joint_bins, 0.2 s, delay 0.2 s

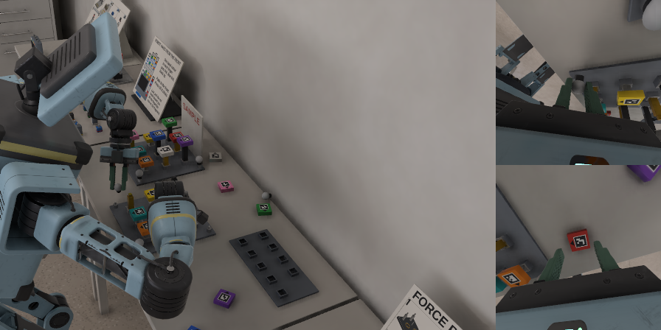R joints 98 62 -79 136 80 -92 80, 358 -250 60, 0 0 -100, -14 -99 0, 57. L joints 117 52 -105 129 -76 58 129, 332 118 61, -25 -42 -87, 86 -51 0, 24. Torso joints 403. Base. Camera -59 -1319 1114, 43 72 -55, 88 -48 6

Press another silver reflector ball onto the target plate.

128 128 128 128 128 128 128 133 118 131 132 126 141 118 117 48 128 128 128 128
